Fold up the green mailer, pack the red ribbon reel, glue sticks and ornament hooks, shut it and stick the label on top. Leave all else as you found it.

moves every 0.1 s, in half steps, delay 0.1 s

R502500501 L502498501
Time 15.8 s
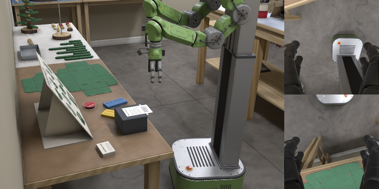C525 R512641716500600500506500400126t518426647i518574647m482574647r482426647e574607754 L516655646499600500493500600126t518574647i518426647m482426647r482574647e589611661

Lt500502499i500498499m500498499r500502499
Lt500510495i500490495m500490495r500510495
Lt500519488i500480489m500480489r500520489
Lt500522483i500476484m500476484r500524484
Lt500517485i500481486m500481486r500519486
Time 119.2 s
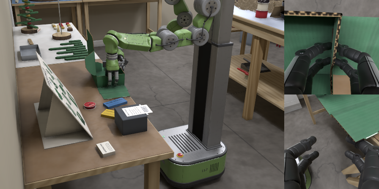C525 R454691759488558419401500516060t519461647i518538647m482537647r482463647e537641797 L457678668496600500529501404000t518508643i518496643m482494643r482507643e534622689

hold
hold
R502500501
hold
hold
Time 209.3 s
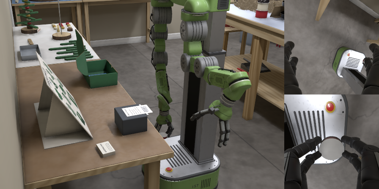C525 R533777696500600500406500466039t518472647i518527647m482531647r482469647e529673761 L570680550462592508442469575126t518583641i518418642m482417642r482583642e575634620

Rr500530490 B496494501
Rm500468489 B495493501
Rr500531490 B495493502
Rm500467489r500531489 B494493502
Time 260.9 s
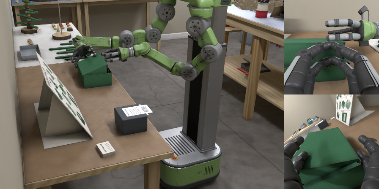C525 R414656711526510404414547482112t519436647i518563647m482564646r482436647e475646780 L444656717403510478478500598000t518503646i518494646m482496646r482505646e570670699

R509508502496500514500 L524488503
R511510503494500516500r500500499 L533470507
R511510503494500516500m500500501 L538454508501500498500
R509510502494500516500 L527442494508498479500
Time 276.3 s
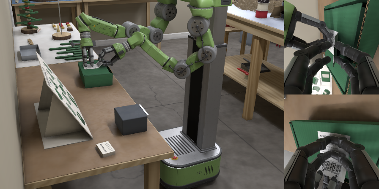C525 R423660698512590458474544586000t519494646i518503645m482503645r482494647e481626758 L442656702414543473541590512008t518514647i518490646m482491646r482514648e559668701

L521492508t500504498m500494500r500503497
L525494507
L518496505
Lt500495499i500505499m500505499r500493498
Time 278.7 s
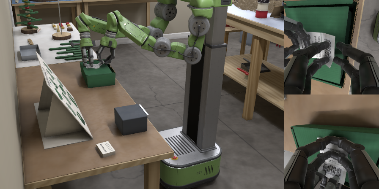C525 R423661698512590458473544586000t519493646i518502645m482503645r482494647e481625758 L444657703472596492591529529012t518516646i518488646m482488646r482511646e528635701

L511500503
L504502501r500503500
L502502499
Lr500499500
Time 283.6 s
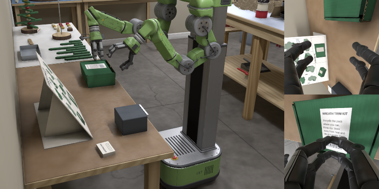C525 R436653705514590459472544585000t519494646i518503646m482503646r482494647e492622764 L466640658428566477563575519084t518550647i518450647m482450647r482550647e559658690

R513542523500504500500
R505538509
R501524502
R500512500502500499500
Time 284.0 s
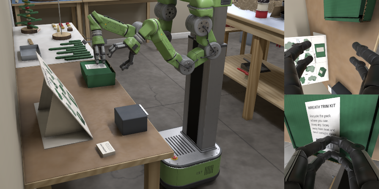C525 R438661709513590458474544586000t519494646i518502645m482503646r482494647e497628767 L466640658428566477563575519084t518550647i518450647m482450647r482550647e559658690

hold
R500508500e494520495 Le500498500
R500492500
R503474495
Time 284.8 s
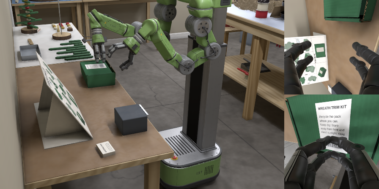C525 R440656703513590459475543587000t519494646i518503646m482503646r482494647e495627764 L466640658428566477563575519084t518550647i518450647m482450647r482550647e559657690

R511526467
R504534491
R501524502
hold
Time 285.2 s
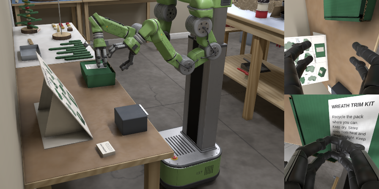C525 R442661695513590459474543587000t519493646i518502645m482503646r482494647e496629760 L466641658428566477563575519084t518550647i518450647m482450647r482550647e559657690

hold
hold
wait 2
R501508504
R501492504
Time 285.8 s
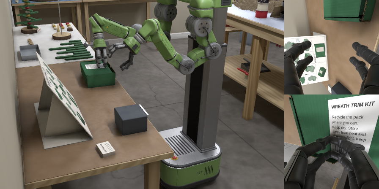C525 R442661696513590458474543586000t519493646i518502645m482503646r482494647e496630761 L466640658428566477563575519084t518550647i518450647m482450647r482550647e559657690

R498474501
R477468492
R454480484
R440496480
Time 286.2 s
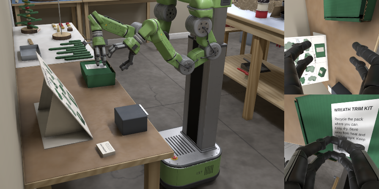C525 R440657695513590459474543587000t519494646i518503646m482503646r482494647e494626759 L466640658428566477563575519084t518550647i518450647m482450647r482550647e559657690

R441510482
R462524490
R488532501
R502522506
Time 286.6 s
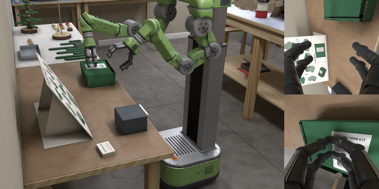C525 R428660691514590459475543587000t519494646i518503646m482503646r482494647e484623755 L466641658428566477563575519084t518550647i518450647m482450647r482550647e559657690

R504516505
hold
R501512502
R502496501
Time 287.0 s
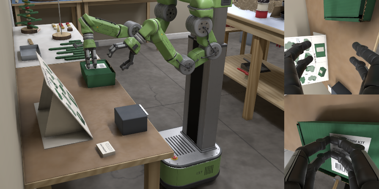C525 R428661691513590458474544586000t519493646i518502645m482503646r482494647e484624755 L466640658428566477563575519084t518550647i518450647m482450647r482550647e559657690

R502480506e496492499 Le500498500
R495472526
R489476549
R488492560
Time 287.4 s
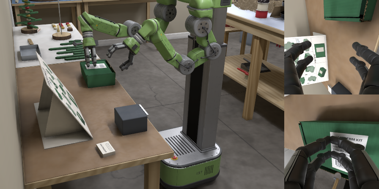C525 R427657694513590459474543587000t519494646i518503646m482503646r482494647e484623756 L466641658428566477563575519084t518550647i518450647m482450647r482550647e559657690

R487506556
R491524534
R495532510
R498524501
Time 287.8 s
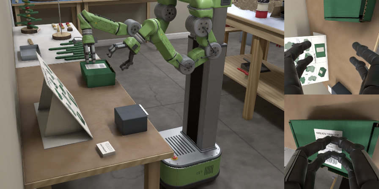C525 R425659704513590459474543586000t519494646i518503646m482503646r482494647e484624762 L466640658428566477563575519084t518550647i518450647m482450647r482550647e559657690

hold
hold
R502506501
R502490499
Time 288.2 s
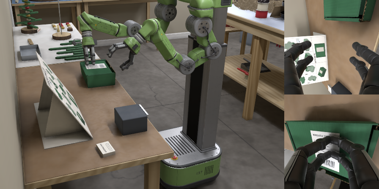C525 R424660704513590459474543586000t519493646i518502645m482503646r482494647e484625762 L466640658428566477563575519084t518550647i518450647m482450647r482550647e559657690

R501470502i500462469m500460468
R497450518t500521487i500471479m500470479r500533477e493472504
R492446538498500501500t500509496i500489494m500488493r500514492e490472515
R490456551494500500500t500493500i500510500m500509500r500493499e493476525 Le497500497
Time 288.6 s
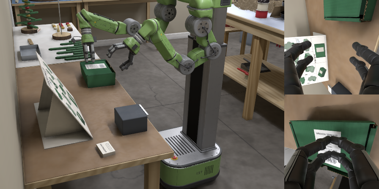C525 R424655706513590459475543587000t519494646i518503646m482503646r482494647e483621762 L466641658428566477563575519084t518550647i518450647m482450647r482550647e559657690

R488468560491500496500t500497501i500506501m500505501r500496500e493486533
R486482565488500495500t500493501i500510501m500509501r500492500e488496537
R482488568488500495500t500497501i500505501m500505501r500495501e487500539
R483492570486500494500t500492500i500509500m500509500r500491500e487500539
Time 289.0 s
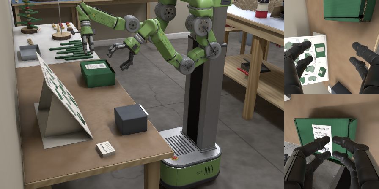C525 R421648718514587453475549583005t519489647i518510646m482510646r482490646e482618769 L466640658428566477563575519084t518550647i518450647m482450647r482550647e559657690

R484490567486500494500t500498500i500502500m500503500r500498500e485498540
R484490567486500496500t500494500i500507500m500507500r500494500e485496540
R485490569486500496500t500498500i500503500m500503500r500497500e483496541
R485490569486500496500t500493500i500508500m500508500r500492500e482492539 Le500502500
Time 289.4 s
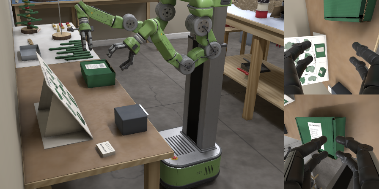C525 R417646733517581444477559578017t519483647i518516646m482517647r482484646e480618779 L466640658428566477563575519084t518550647i518450647m482450647r482550647e559657690

R486490565486500496500t500489500i500511500m500511500r500488500e480494537
R491492540t500484500i500516500m500515500r500484500
Rt500483500i500518500m500517500r500482500
Rt500483500i500518500m500518500r500482500
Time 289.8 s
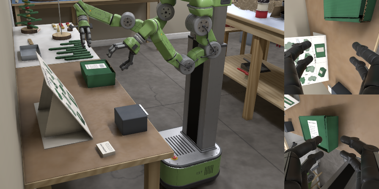C525 R414644745519575436479566572042t519471647i518528647m482528647r482471647e477617786 L466640658428566477563575519084t518550647i518450647m482450647r482550647e559657690

Rt500487500i500514500m500515500r500486500
Rm500509500
R502498501
hold
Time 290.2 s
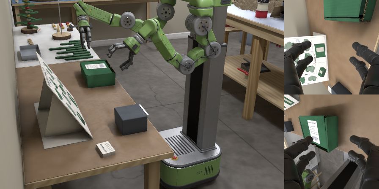C525 R414644745519575437479566572077t519453647i518546647m482547647r482453647e477617786 L466640658428566477563575519084t518550647i518450647m482450647r482550647e559657690

hold
hold
hold
hold
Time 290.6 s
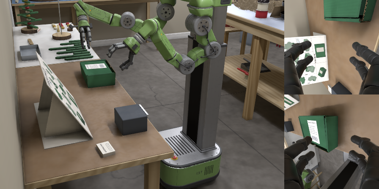C525 R414644745519575437479566572079t519452647i518548647m482548647r482452647e477616786 L466640658428566477563575519084t518550647i518450647m482450647r482550647e559657690

hold
hold
hold
hold
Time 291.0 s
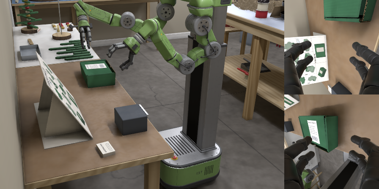C525 R414644745519575437479566572079t519452647i518548647m482548647r482452647e477616786 L466640658428566477563575519084t518550647i518450647m482450647r482550647e559657690

done
